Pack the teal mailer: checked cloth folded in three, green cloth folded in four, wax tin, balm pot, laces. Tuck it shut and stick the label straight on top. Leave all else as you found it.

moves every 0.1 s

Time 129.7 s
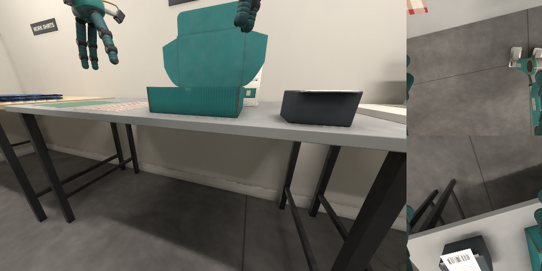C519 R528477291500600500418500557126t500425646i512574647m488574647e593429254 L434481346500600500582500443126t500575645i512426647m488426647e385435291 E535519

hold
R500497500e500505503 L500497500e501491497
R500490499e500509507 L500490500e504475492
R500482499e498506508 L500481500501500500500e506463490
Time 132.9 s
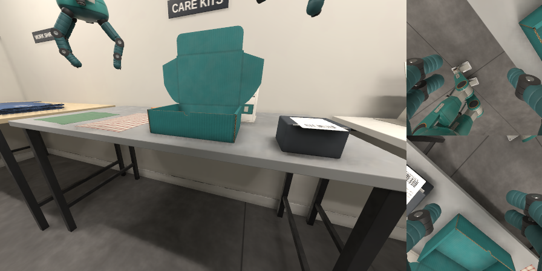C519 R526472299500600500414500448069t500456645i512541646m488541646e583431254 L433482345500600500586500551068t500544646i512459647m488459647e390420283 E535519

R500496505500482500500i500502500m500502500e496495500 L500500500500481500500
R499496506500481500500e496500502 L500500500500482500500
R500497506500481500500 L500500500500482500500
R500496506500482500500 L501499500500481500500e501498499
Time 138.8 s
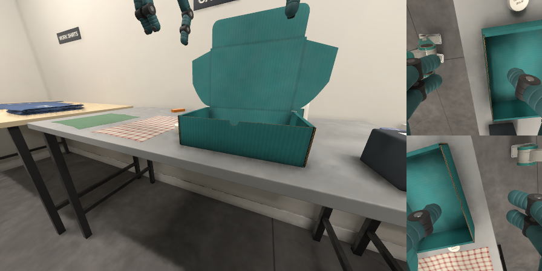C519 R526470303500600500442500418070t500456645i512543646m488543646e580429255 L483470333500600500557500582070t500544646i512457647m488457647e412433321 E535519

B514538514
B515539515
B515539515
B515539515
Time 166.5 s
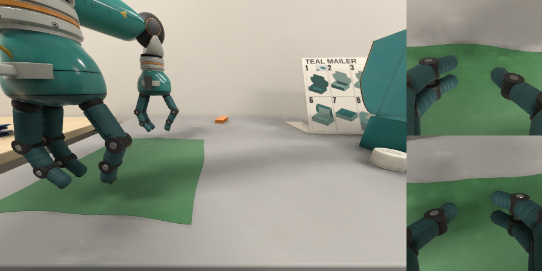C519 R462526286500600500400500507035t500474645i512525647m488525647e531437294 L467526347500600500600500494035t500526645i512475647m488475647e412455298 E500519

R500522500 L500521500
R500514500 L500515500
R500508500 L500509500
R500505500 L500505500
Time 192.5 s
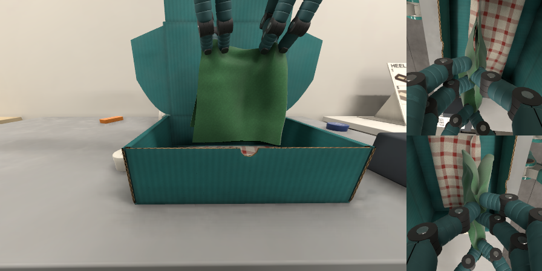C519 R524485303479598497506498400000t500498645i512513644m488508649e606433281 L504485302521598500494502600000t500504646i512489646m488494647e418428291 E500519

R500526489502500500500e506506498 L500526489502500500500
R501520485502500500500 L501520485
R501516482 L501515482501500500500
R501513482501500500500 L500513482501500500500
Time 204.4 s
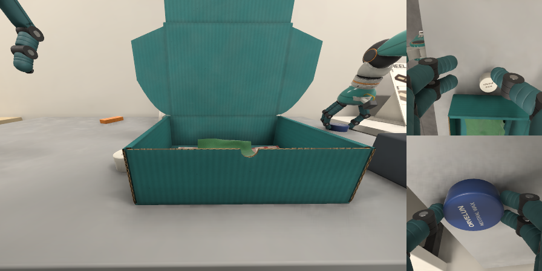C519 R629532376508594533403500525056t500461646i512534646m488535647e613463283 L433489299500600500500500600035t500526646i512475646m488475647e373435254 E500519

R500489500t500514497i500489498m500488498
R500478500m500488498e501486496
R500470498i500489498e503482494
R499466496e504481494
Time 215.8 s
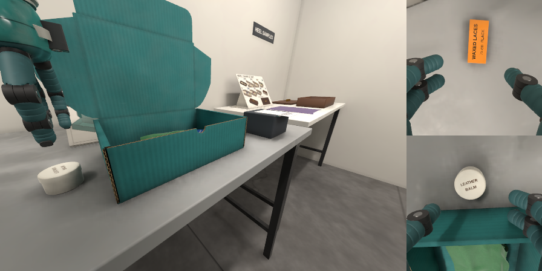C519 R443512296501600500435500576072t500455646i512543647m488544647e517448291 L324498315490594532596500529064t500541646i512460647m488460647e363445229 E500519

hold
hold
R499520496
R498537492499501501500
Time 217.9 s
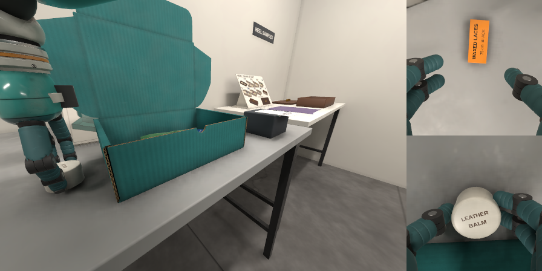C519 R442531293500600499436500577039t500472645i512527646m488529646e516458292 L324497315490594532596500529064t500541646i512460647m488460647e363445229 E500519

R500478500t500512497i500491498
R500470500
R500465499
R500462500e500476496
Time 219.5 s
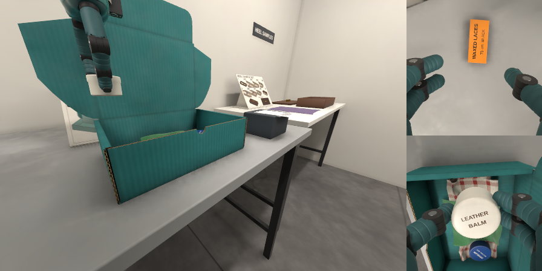C519 R457496309499600500436500577039t500472645i512527646m488529647e531441296 L324498315490594533596500529064t500541646i512460647m488460647e363445229 E500519

R523531525e519514510
R514539515e512518508
R506542507e505521506
R501540502e501521504
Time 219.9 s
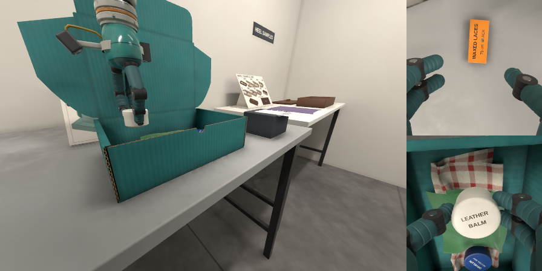C519 R464514317500600500435500576039t500472645i512527646m488529647e537449300 L324497315490594533596500529064t500541646i512460647m488460647e363445229 E500519

R500533500e500515502
R500528500
R500524500
R500523499t500509498i500494499m500491498
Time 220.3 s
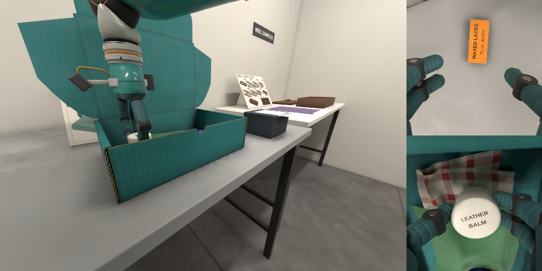C519 R464526317500600500435500576039t500472645i512527646m488529647e536456300 L324498315490594532596500529064t500541646i512460647m488460647e363445229 E500519

R500513500t500503500i500498500m500497500
Rt500499500i500501500m500501500
R500500500t500498500i500502500m500502500
Rt500497500i500503500m500503500
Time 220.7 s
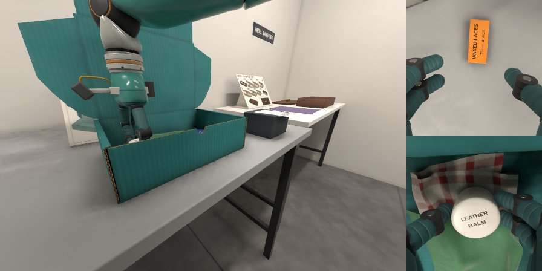C519 R464529317500600500435500576043t500470645i512528646m488531647e536458301 L324498315490594532596500529064t500541646i512460647m488460647e363445229 E500519

Rt500496500i500504500m500504500
Rt500492500i500508500m500507500
hold
hold
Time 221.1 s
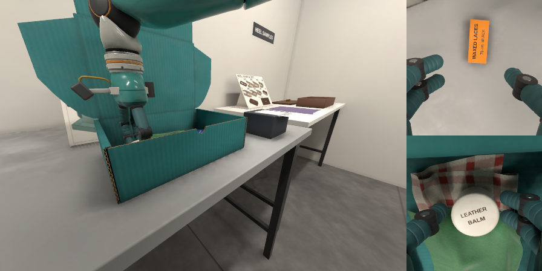C519 R464529317500600500435500576056t500463645i512535646m488537647e536458301 L324498315490594532596500529064t500541646i512460647m488460647e363445229 E500519

Ri500503500
hold
hold
R500481500 L499517506
R500462500 L499535513
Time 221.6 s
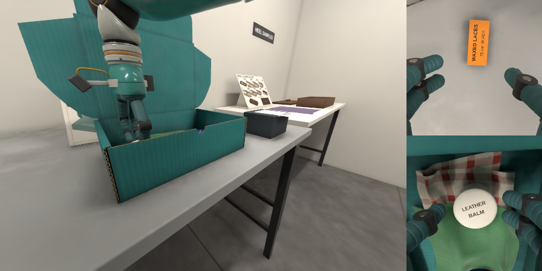C519 R464523317500600501435499576059t500461645i512537646m488538647e536456301 L324503317490594532596500529064t500541646i512460647m488460647e363445230 E500519

R500453500 L499542516500501500500
R502454500500499500500t500504500i500496500m500495499e503473496 L499541515
R509459498500494500500t500512500i500488500m500488499 L498538514
R517469496499488499500t500503500i500497500m500497500 L498534512
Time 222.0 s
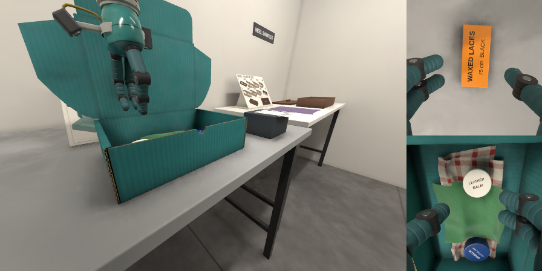C519 R466506317500600501432499574052t500465645i512534646m488534646e539445299 L323519323491594532596500528064t500541646i512460647m488460647e365446240 E500519

R524482496499484499500t500502500i500498500m500498500 L498527510
R526492496500483500500t500505500i500495500m500495500 L498520508
R526496495500482500500t500505500i500495500m500495500 L498518506
R526497495499482499500t500505500i500495500m500495500 L498517505
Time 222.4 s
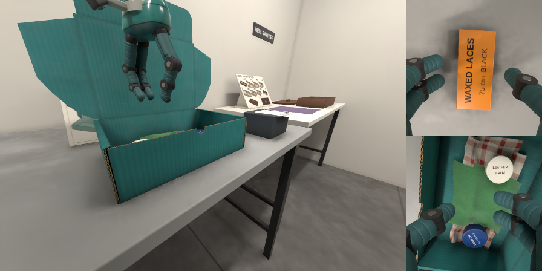C519 R478500315500600501414499551039t500472645i512527647m488528647e550443301 L322530327491594532596500528064t500541646i512460647m488460647e366450247 E500519

R526497495499483499500t500503499 L498510504
R526497495500483500500t500508498i500494499m500494499e527498501 L500503502t500496500i500504500m500504500
R526497496500482500500t500502500i500498500m500498500e527498499 L501501500501501500500t500488500i500512500m500512500
R526497496499482499500t500499501i500500501m500499500e526498498 Lt500488500i500512500e501497501
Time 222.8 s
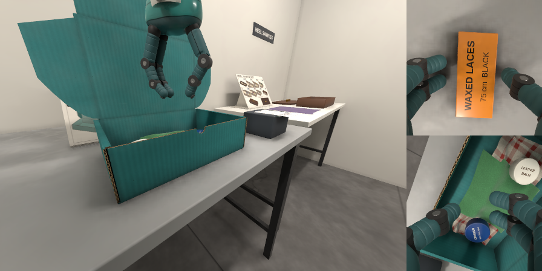C519 R489499313500600501403499526030t500476645i512524646m488524646e562442301 L322531327490594533596500528053t500535646i512466647m488464647e366451249 E500519

R526497495499482499500i500502500m500502500 L500501500500500500500t500488500i500512500m500512500
R526496495500482500500i500501500 Lt500488500i500512500m500512500
R526497496500482500500m500501500 Lt500494500i500505500m500511500
R526497496499483499500 Lt500498499i500502499m500501500
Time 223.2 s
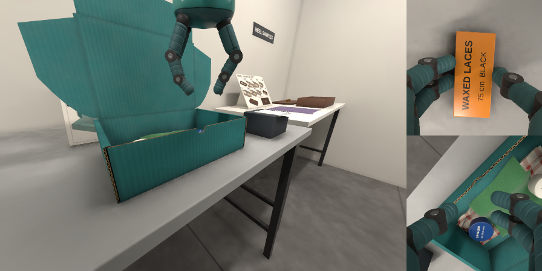C519 R501497311499600501400499499035t500474646i512525646m488525646e574443300 L322531328490594533596500528036t500527646i512473647m488473647e366450250 E500519

R526497495499483499500 Lt500493497i500506498m500503499
R526496495500482499500 Lt500487496i500510497m500506498
R526496496500482500500 Lt500486496i500511497m500508498
R526497496500482500500 Lt500486496i500512497m500510498
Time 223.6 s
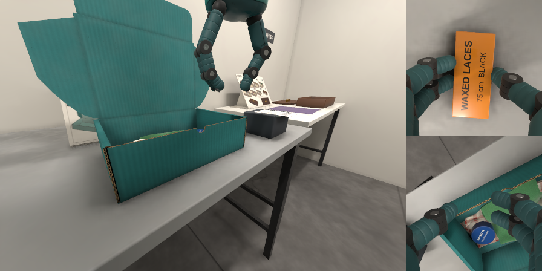C519 R513496309499600501404499472035t500474646i512525646m488525646e585444297 L322531328490594533596500528035t500525645i512473647m488473647e366450250 E500519

R526497496500483499500e523499490 Li500513497
R526496495499483499500e523498489
R526496495499482499500e523499488
R526497496500482500500
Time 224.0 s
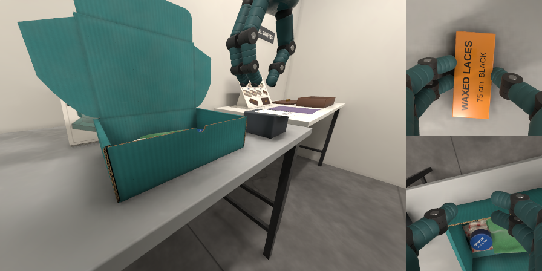C519 R524494307500600500415500447035t500474646i512525646m488525646e596443292 L322531328490594533596500528034t500525645i512474647m488473646e366449250 E500519

R526497496500482500500 Lt500488496i500511497m500508498
R526496495500482499500 Lt500487496i500512497m500509498
R526497495499483499500
R525496495499483500500 L500499500
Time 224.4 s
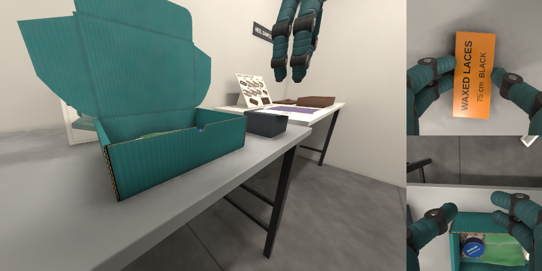C519 R536492305500600500432500426035t500474646i512525646m488525646e606444286 L322531328490594533596500528034t500525645i512474647m488473646e366450249 E500519

R526496496500482500500 L500493500
R526497496500482499500 L500485500t500489497i500511497m500508498
R527497495500482499500 L500481499t500491498i500509498m500506499
R526497495500482500500 L501480499
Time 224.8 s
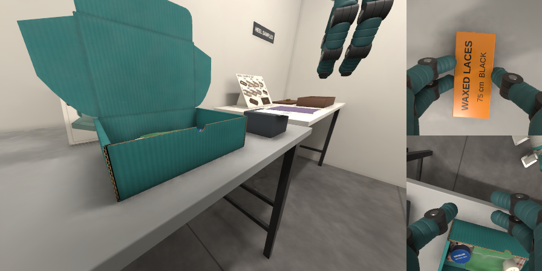C519 R547491303500600501455500411035t500474646i512525646m488525646e615445278 L322524327490594533596500528035t500525646i512474647m488473646e366448247 E500519

R526496495500482500500 L501476498
R526497495499482499500e518496477 L501471496
R526497495499482499500 L502469495
R526496495500482500500 L502472495
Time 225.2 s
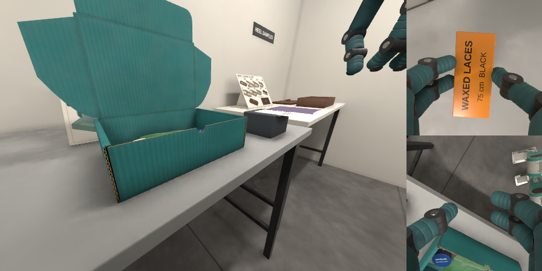C519 R559489301500600500481500402035t500474646i512525646m488525646e623444268 L323512325490594533596500528035t500526646i512474647m488473647e365446242 E500519

R527497495500482500500 L501483497
R525497496500484499500
R515498498500490499500
hold
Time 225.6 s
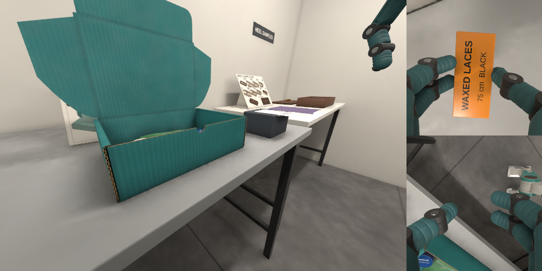C519 R567488299500600500500500400035t500474646i512525646m488525646e628444258 L323509325490594533596500528035t500526646i512474647m488473647e365445240 E500519

hold
L500500500
R500500500 L504499500
L523496498
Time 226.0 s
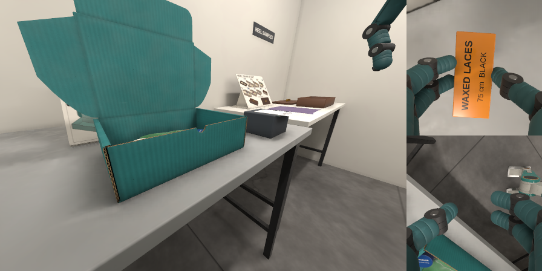C519 R567488299500600500500500400035t500474646i512525646m488525646e628444258 L324509325490594533596500528035t500526646i512474647m488473647e365445240 E500519

L542492497500499499500
L551489496
L553490496500499500500
L553491496499498500500t500490497i500510498
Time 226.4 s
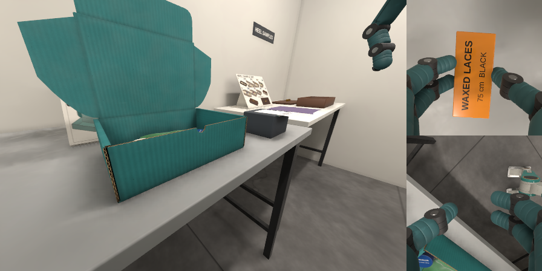C519 R567488299500600500500500400035t500474646i512525646m488525646e628444259 L347505323489594533595500530035t500526646i512474647m488473647e363445230 E500519

L552491496i500509498
L551490496500499499500t500489496i500510497m500507498
L552490495500499499500t500491497i500509497m500506498
L552490495499499499500t500490497i500510497m500507498
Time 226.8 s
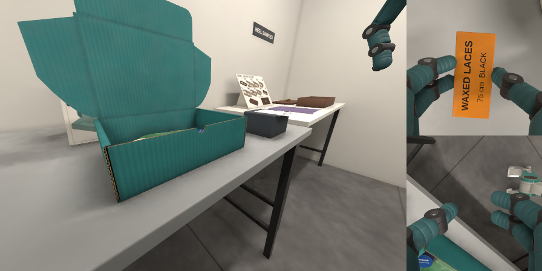C519 R567488299500600500500500400035t500474646i512525646m488525646e628444259 L367501321489594533595500532035t500526645i512474647m488473646e363445227 E500519

L548491496499499499500t500491498i500509498m500506499
L530495498
L510499499500499500500
Lt500490497
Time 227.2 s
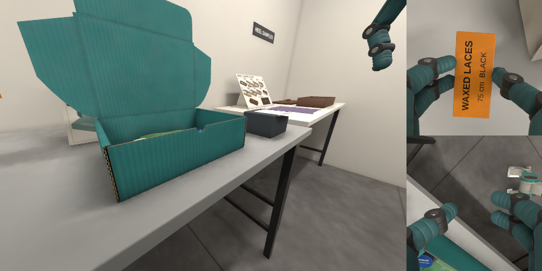C519 R567488299500600500500500400035t500474646i512525646m488525646e628444259 L380498320488594532594500533035t500526646i512474647m488473646e364444230 E500519

hold
hold
B501497503
B502493509
